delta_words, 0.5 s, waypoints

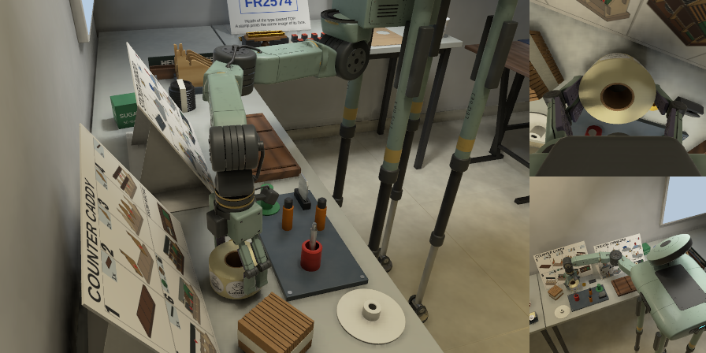R -40 573 579, 1 100 0, -61 0 79, 99. Base. Camera 612, 1 55 84, 100 -2 0

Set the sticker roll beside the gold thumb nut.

R down 10 tipaway 0 close 11 B500500500
